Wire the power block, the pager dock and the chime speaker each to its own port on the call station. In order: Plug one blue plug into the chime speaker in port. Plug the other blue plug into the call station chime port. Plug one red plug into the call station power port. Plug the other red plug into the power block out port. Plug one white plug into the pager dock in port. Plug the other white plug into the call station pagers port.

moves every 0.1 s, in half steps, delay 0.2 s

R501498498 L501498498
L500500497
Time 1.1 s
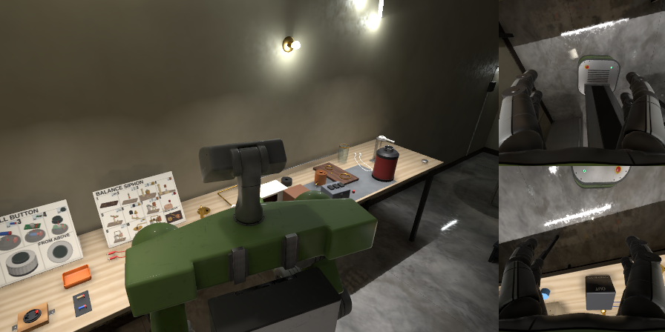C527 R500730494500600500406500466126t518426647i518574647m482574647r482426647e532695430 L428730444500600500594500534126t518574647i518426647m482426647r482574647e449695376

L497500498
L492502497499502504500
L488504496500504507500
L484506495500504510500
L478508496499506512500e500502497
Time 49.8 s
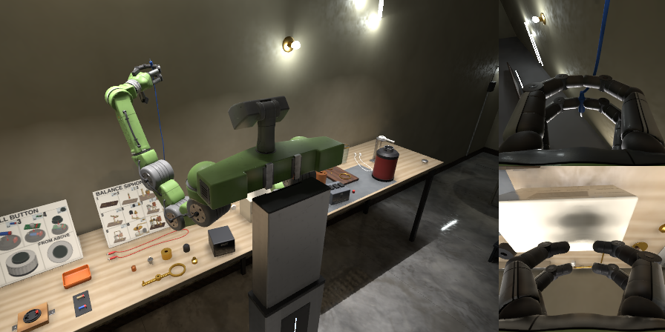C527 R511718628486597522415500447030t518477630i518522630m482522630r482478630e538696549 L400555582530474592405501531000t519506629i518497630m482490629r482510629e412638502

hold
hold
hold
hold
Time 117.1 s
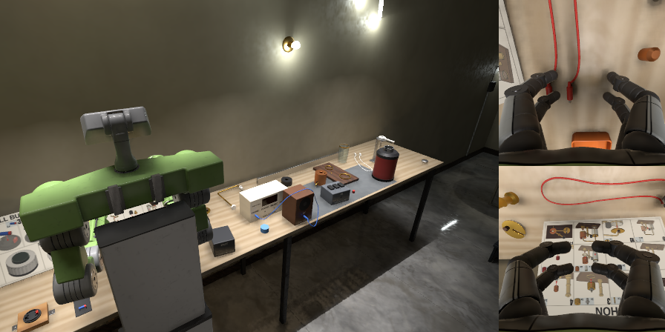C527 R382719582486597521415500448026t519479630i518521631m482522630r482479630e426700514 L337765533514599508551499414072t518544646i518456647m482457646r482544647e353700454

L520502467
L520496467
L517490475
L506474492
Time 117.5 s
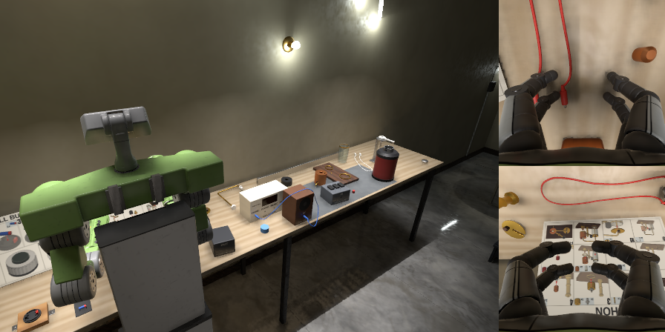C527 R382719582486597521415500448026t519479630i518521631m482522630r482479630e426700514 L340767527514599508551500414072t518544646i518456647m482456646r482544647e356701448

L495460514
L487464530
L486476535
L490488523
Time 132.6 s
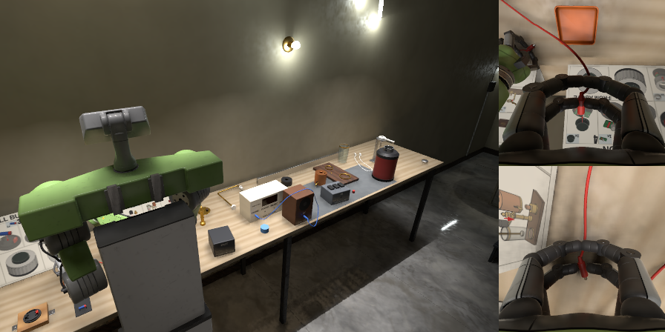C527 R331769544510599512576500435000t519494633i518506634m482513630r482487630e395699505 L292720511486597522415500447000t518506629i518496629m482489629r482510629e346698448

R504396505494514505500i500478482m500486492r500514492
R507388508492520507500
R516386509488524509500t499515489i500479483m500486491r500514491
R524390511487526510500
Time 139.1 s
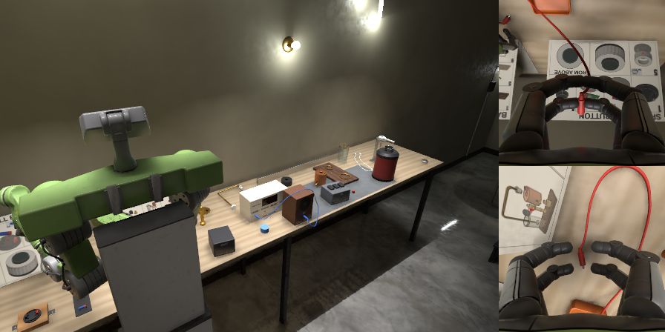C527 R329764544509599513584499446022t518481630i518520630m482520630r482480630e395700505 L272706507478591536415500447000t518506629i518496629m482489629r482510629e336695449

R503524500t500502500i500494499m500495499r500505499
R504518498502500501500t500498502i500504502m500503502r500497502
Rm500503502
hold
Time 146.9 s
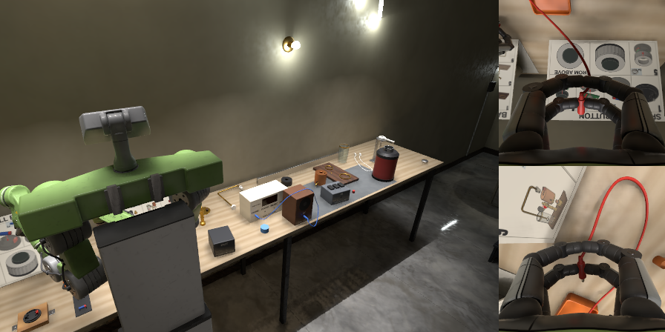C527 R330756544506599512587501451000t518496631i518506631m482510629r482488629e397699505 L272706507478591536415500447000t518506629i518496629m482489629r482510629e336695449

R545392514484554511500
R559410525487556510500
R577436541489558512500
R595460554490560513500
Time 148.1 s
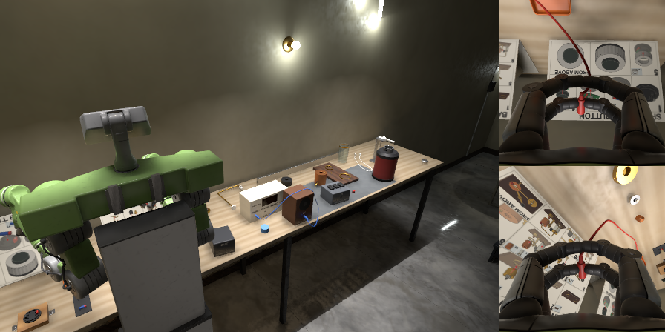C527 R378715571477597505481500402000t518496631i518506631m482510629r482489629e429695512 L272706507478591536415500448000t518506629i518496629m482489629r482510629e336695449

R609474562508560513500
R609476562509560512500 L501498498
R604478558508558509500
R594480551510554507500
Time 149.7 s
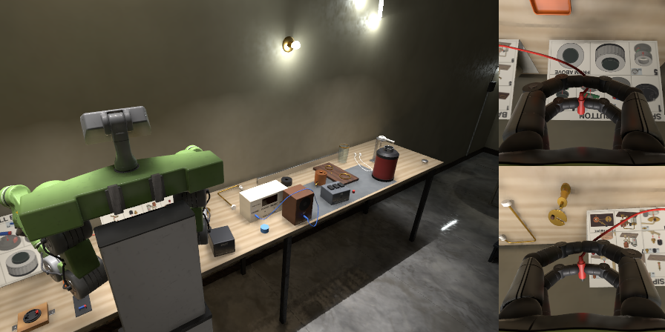C527 R420706595478590536415500448000t518496631i518506631m482510629r482489629e441703518 L272705507478591536415500447000t518506629i518496629m482489629r482510629e336695449

hold
hold
hold
hold
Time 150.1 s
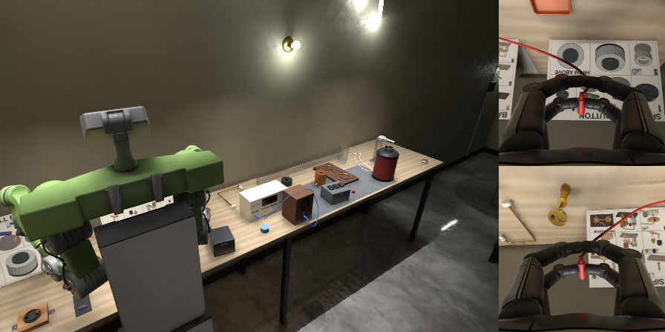C527 R420706595478590536415500448000t518496631i518506631m482510629r482489629e441703518 L272705507478591536415500447000t518506629i518496629m482489629r482510629e336695449

R500498497
hold
hold
hold
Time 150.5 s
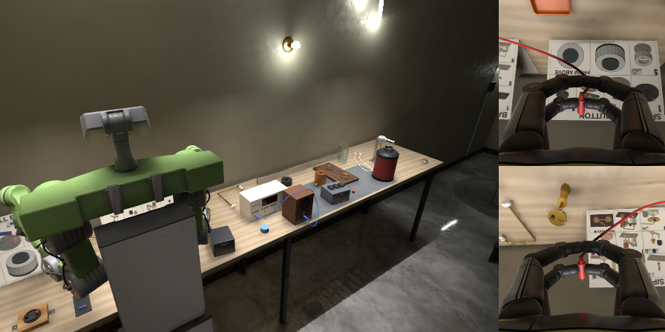C527 R420706595478590536415500448000t518496631i518506631m482510629r482489629e441703518 L272705507478591536415500447000t518506629i518496629m482489629r482510629e336695449

hold
hold
hold
hold
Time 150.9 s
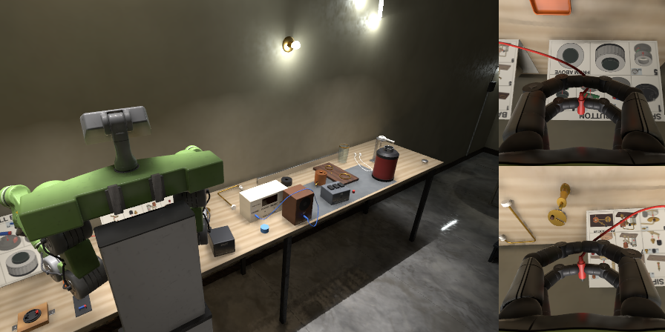C527 R420706595478590536415500448000t518496631i518506631m482510629r482489629e441703518 L272705507478591536415500447000t518506629i518496629m482489629r482510629e336695449

hold
hold
hold
hold
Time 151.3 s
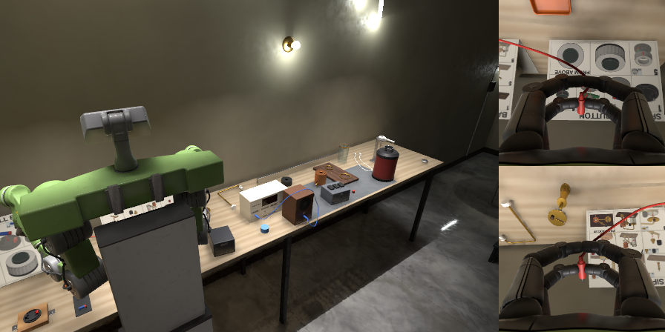C527 R420706595478590536415500448000t518496631i518506631m482510629r482489629e441703518 L272705507478591536415500447000t518506629i518496629m482489629r482510629e336695449

hold
hold
hold
hold
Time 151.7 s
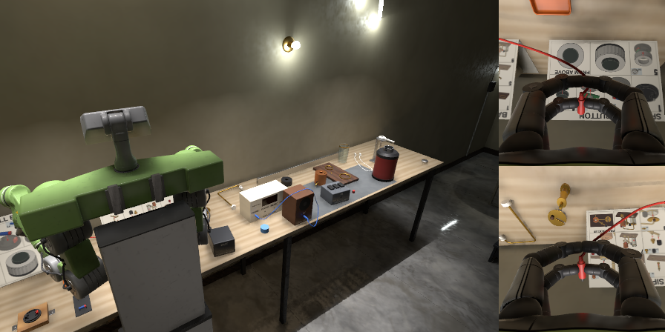C527 R420706595478590536415500448000t518496631i518506631m482510629r482489629e441703518 L272705507478591536415500447000t518506629i518496629m482489629r482510629e336695449

hold
hold
B497497499
B492490496
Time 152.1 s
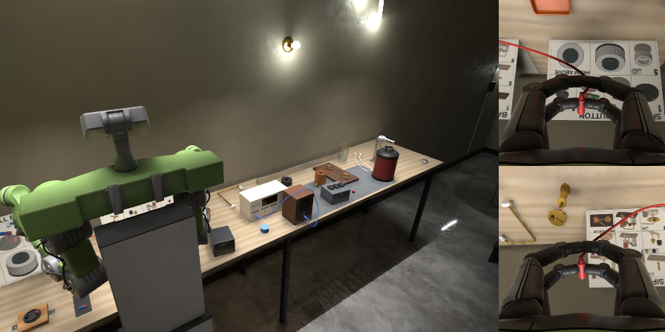C527 R420706595478590536415500448000t518496631i518506631m482510629r482489629e441703518 L272705507478591536415500447000t518506629i518496629m482489629r482510629e336695449

B485481492
B478473488
B472466484
B467459481
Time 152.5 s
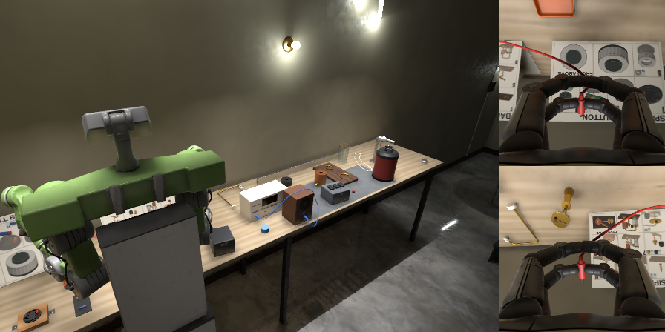C527 R425706594479591537414501449000t518496631i518506631m482510629r482489629e447703517 L277706508479591536414500448000t518506629i518496629m482489629r482510629e342695449

B463454479
B459451478
B457449477
B456447476
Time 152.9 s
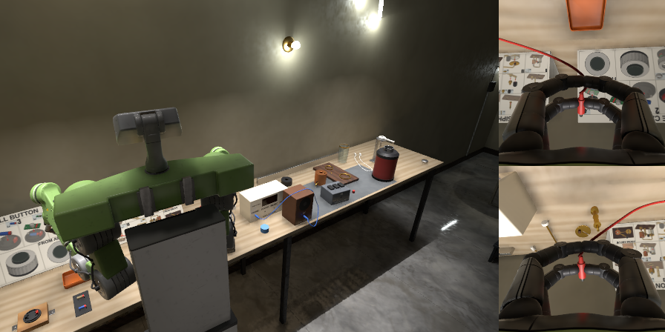C527 R456706590480590538411500454000t518496631i518506631m482510629r482489629e472703512 L303705512480591537412500453000t518506629i518496629m482489629r482510629e363695450

B457447476
B458449477
B461453479
B465457481
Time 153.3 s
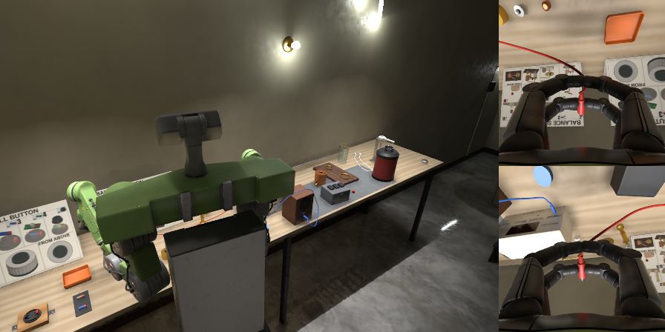C527 R495706583483590539408500460000t518496631i518506631m482510629r482489629e506703503 L337705515483591538409500459000t518506629i518496629m482489629r482510629e393695449

B470463483
B475470486
B481478490
B489486494
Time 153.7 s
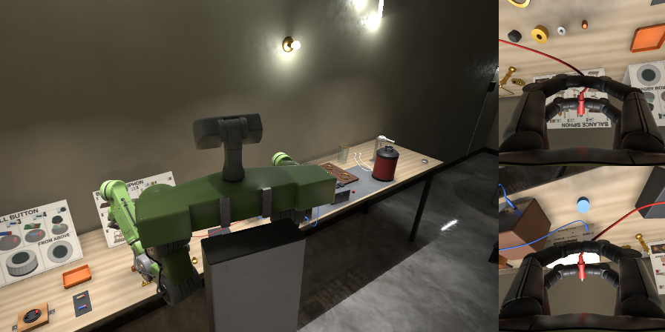C527 R528706574485590540406500465000t518496631i518506631m482510629r482489629e533703495 L366705516485591539406499465000t518506629i518496629m482489629r482510629e417695447

B496494497
hold
hold
hold
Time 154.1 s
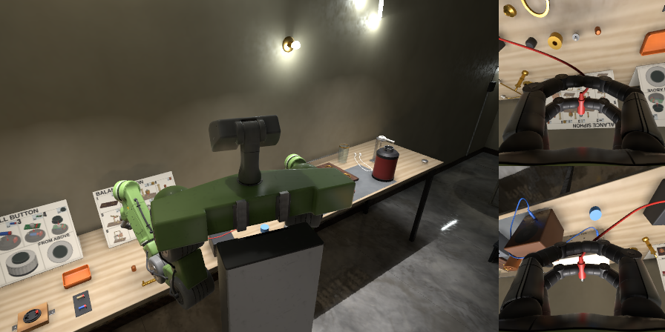C527 R539706570486590540406500467000t518496631i518506631m482510629r482489629e542703491 L376705516485591540406499467000t518506629i518496629m482489629r482510629e425695446

hold
hold
hold
hold
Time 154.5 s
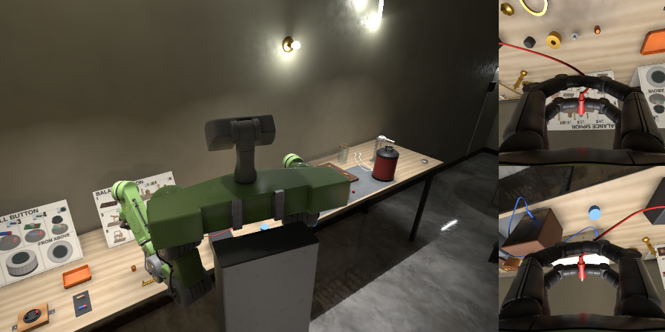C527 R538706571486591540406500467000t518496631i518506631m482510629r482489629e542703491 L375706517486591539406500467000t518506629i518496629m482489629r482510629e425695446

hold
hold
hold
hold
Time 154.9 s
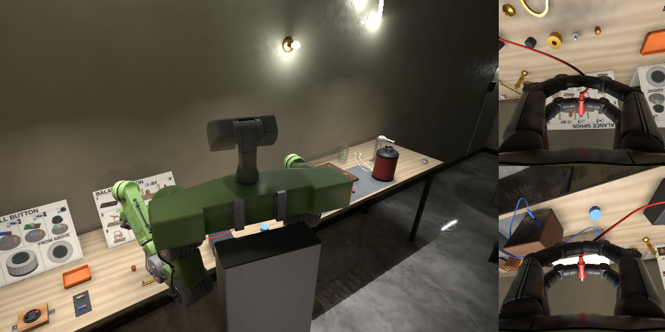C527 R538706571486590540406500467000t518496631i518506631m482510629r482489629e542703491 L375705516486591540406500467000t518506629i518496629m482489629r482510629e425695446

hold
hold
hold
hold
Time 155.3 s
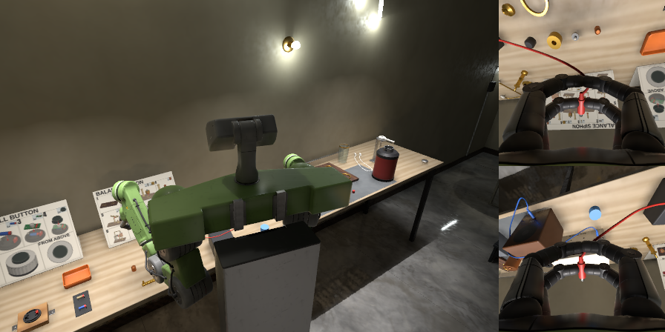C527 R538706571486590540406500467000t518496631i518506631m482510629r482489629e542703491 L375705516486591540406500467000t518506629i518496629m482489629r482510629e425695446

hold
hold
R518502496 L518498503500502500500
R540506493498500499500 L538498513500506500500
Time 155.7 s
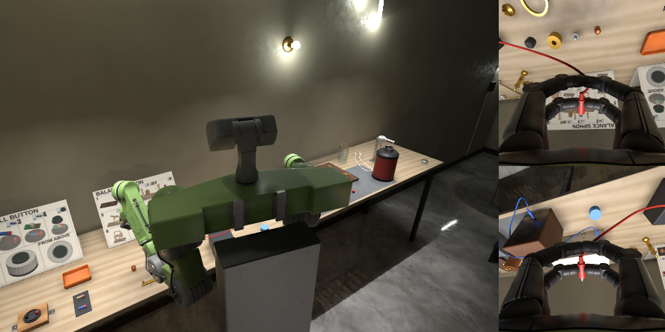C527 R538706571486590540406500467000t518496631i518506631m482510629r482489629e542703491 L375705516486591540406500467000t518506629i518496629m482489629r482510629e425695446

R573512490494500498500 L565498529500510500500
R600518488492500497500 L587498544498512499500
R615522487492500497500 L605498554498514499500
R614522486492500497500 L613500553498516499500
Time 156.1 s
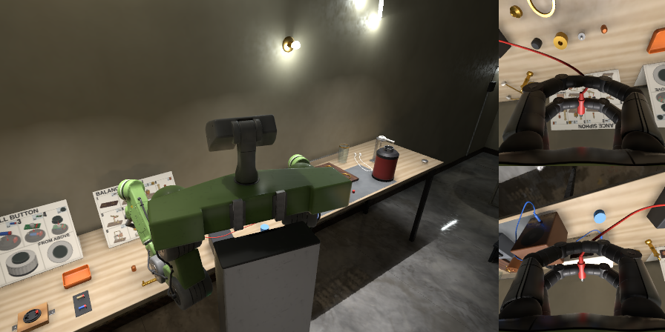C527 R546707570487591538406500467000t518496631i518506631m482510629r482489629e545703490 L383705520487591540404500470000t518506629i518496629m482489629r482510629e428695446

R597518488494500498500 L616504542500518500500
R573512490497500498500 L613508526501518498500
R542506491497500498500 L612516504501518498500e534520485
R512500494 L614522486501518498500
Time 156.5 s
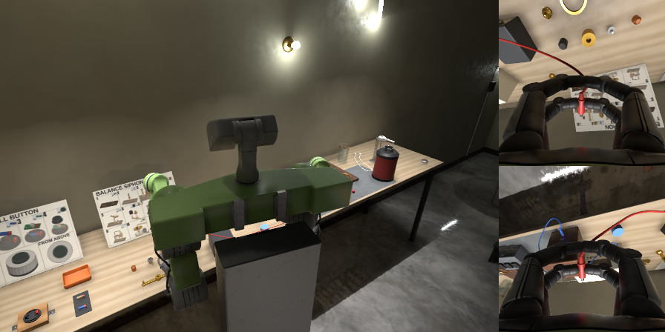C527 R569712567487593533406499467000t518496631i518506631m482510629r482489629e554700490 L406706531491591540402499481000t518506629i518496629m482489629r482510629e435695449

R480506493497500498500 L615524477501520498500
R453516492495500496500 L617524475501520498500
R423532492491500496500 L615526474501520498500
R400544492488500496500 L609524472500518497500
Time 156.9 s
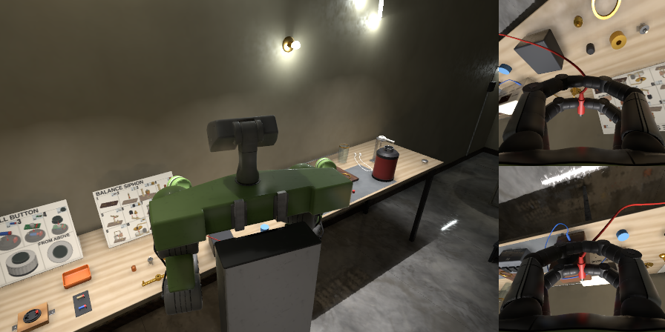C527 R572715566488595531406499466000t518496631i518506631m482510629r482489629e553701489 L434710529497591542400499496000t518506629i518496629m482489629r482510629e444700441

R388550493488500496500 L587518478500514497500
R383550492488500496500 L559512485500510497500
R381548488486500495500 L529506492500506497500
R382544481488500496500 L509502494
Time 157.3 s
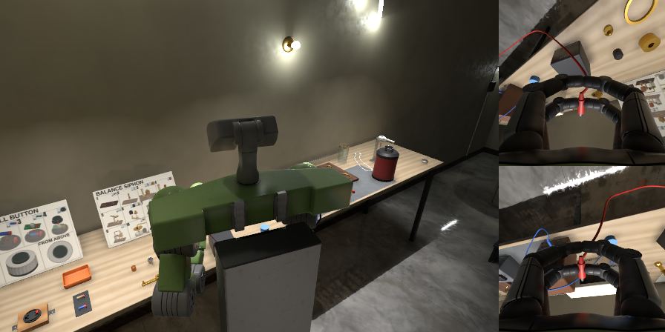C527 R551724565492597523406500467000t518496631i518506631m482510629r482489629e544706487 L455715525502591542400499507000t518506629i518496629m482489629r482510629e448703435

R386542469490500497500
R391538458491500498500 L500500500501502498500
R392536451491500498500 L500504507501508498500
R393534446491500498500 L503512520500518500500
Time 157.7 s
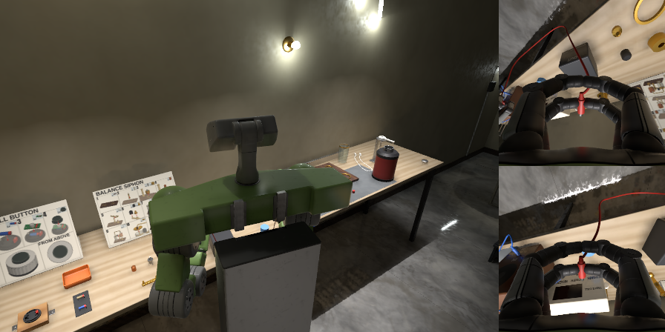C527 R530733561495599515406501467000t518496631i518506631m482510629r482489629e537709485 L458716524503591542400500509000t518506629i518496629m482489629r482510629e448703435

R398532443491500498500 L506532545500538500500
R403530439490500500500 L508550572503556500500
R406524432488502499500 L514562591503570500500
R411518425488502499500 L516568598503576500500
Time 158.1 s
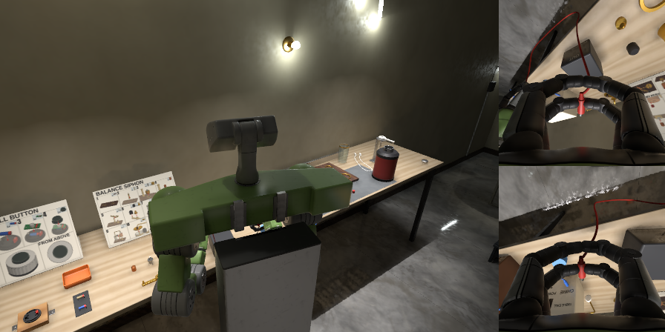C527 R507740550498600509406501467000t518496631i518506631m482510629r482489629e531713479 L459719529510591541403500524000t518506629i518496629m482489629r482510629e447704440

R414518418488504499500 L518568599504578498500
R417520414487504498500 L519564594504576498500
R422524421488502499500 L514550578504564498500
R433530432490502500500 L509536557504548498500
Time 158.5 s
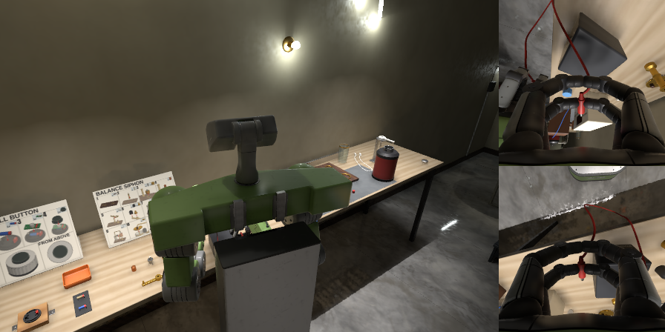C527 R488746535500600501405501469000t518496631i518506631m482510629r482489629e527712474 L462734549530591530429501570000t518506629i518496629m482489629r482510629e445705459

R457544455493502500500 L504520531503526500500
R478552473494502501500 L502506511504510501500
R491544488
R498530496 L501498498
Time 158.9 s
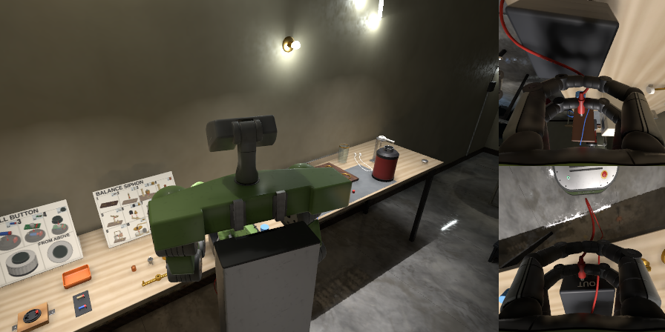C527 R474753521503600495404501471000t518496631i518506631m482510629r482489629e524714471 L465742562540590517459501591000t518506629i518496629m482489629r482510629e444699476

R503514500 L500498500500500500500
R503504500
hold
hold
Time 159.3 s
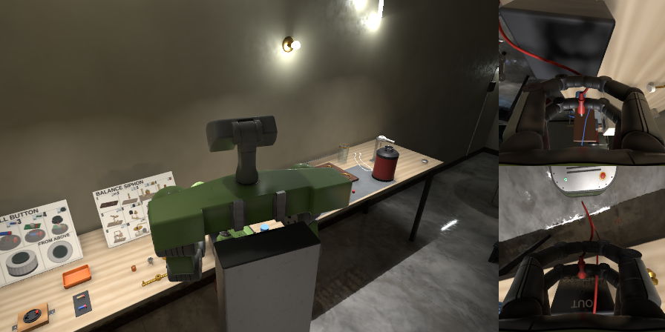C527 R473760520502600493404500471000t518496631i518506631m482510629r482489629e524719471 L465742563540590518460500591000t518506629i518496629m482489629r482510629e444700476

hold
hold
hold
R499500504503498500500 L502510497
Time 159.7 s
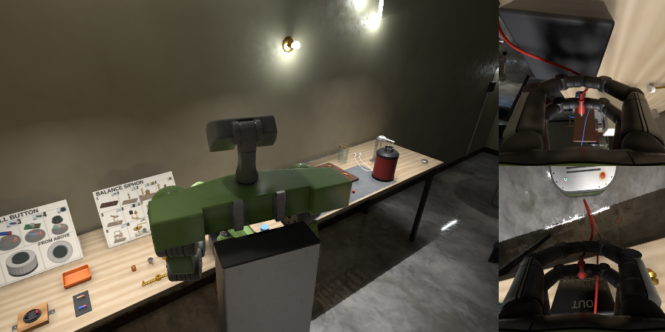C527 R473760520502600493404500471000t518496631i518506631m482510629r482489629e524719471 L465742563540590518460500591000t518506629i518496629m482489629r482510629e444699476

R499502512504498501500 L504524495
R497504518506498502500 L505532494
R496506519508500503500 L504532495
R495506516506500502500e498500506 L504528495
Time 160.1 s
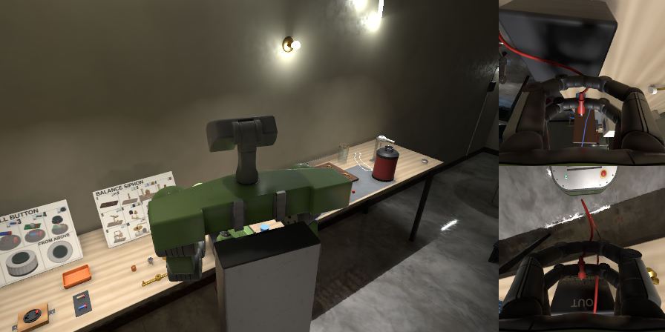C527 R472761521502600495405500470000t518496631i518506631m482510629r482489629e524720471 L465745563540590518460500591000t518506629i518496629m482489629r482510629e444700475

R498504513506498502500e499498504 L502524497t500488492m500519489r500481489
Re500500503 L501530496i500519487r500481488
L500534497
L500534497
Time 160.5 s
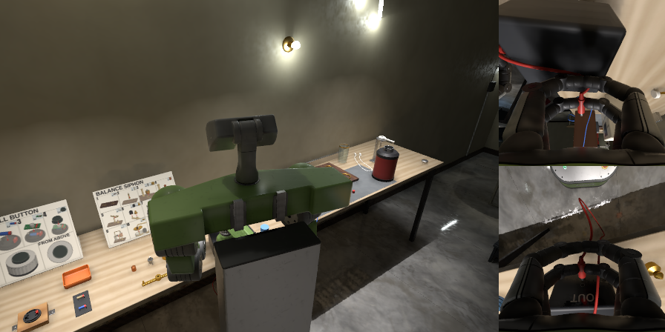C527 R472762525500600500405500469000t518496631i518506631m482510629r482489629e523720472 L466749562540590519459499591000t518506628i518496628m482489629r482510629e444702475

hold
L499534494498500499500
hold
L499532494i500520489
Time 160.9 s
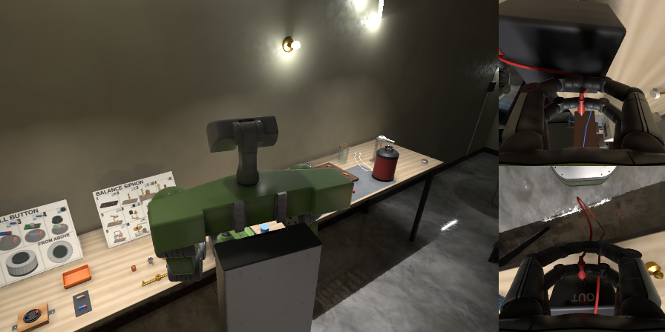C527 R472762525500600500405500469000t518496631i518506631m482510629r482489629e523720472 L466749563539590519459499591000t518506627i518495627m482489629r482510629e444702475

hold
hold
R499500504
R498502506
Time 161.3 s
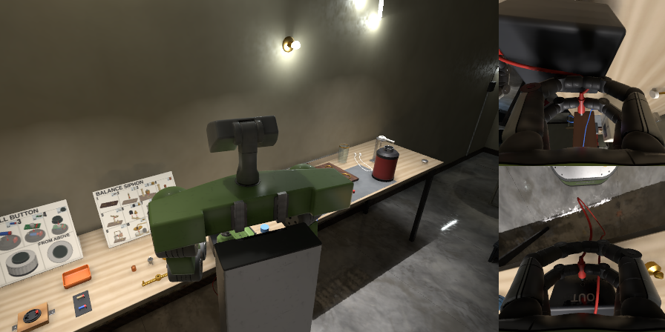C527 R472762525500600500405500469000t518496631i518506631m482510629r482489629e523720472 L466749563538590519459498591000t518506627i518495627m482489629r482510629e444702475

R498502506
hold
hold
hold
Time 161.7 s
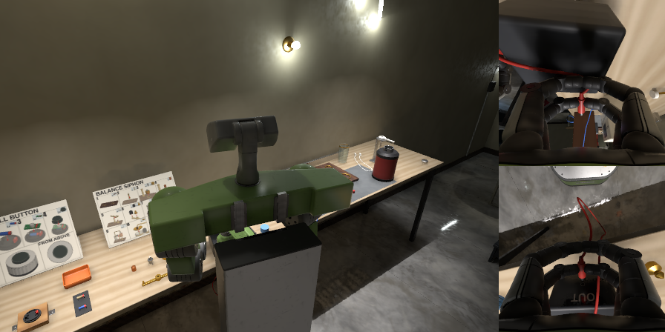C527 R472762525500600500405500469000t518496631i518506631m482510629r482489629e523720472 L466749563539590519459498591000t518506627i518495627m482489629r482510629e444702475

hold
hold
hold
R496504509
R492506517
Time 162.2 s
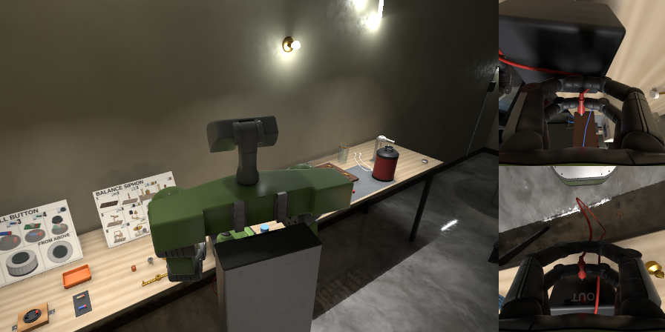C527 R472762525500600500405500469000t518496631i518506631m482510629r482489629e523720472 L466749563539590519459498591000t518506627i518495627m482489629r482510629e444702475

R492504517
R496502512
R497502510
R498504509
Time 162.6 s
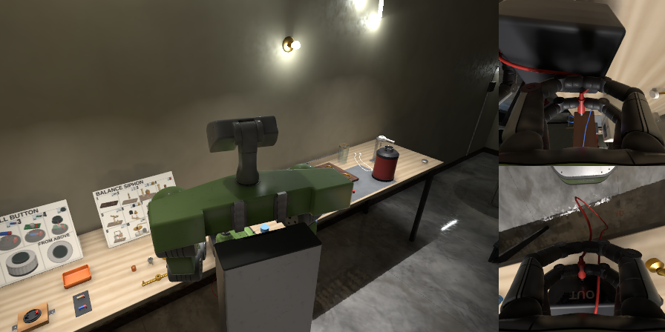C527 R471763528500600500405500469000t518496631i518506631m482510629r482489629e522720474 L466749563539590519459498591000t518506627i518495627m482489629r482510629e444702475

R498502509
R497500508
hold
hold
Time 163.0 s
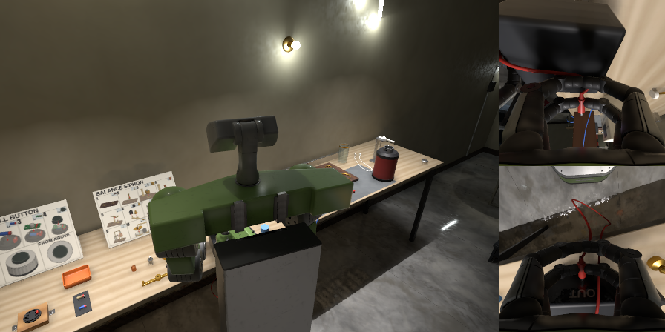C527 R470763529500600500405500469000t518496631i518506631m482510629r482489629e521720475 L466749563539590519459498591000t518506627i518495627m482489629r482510629e444702475

hold
hold
hold
hold
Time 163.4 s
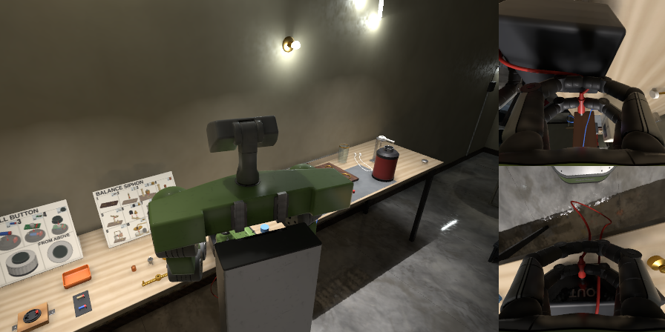C527 R470763529500600500405500469000t518496631i518506631m482510629r482489629e521720475 L466749563538590519459498591000t518506627i518495627m482489629r482510629e444702475

R497500508
R496500512
R496500515
R495500516500500500500
R495500516
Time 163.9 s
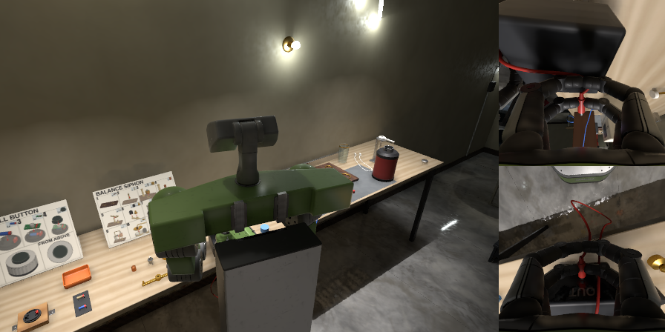C527 R470763530500600500405500469000t518496631i518506631m482510629r482489629e520720476 L466749563538590519459498591000t518506627i518495627m482489629r482510629e444702475

R494498518
R495500516
R496502512
R497502508
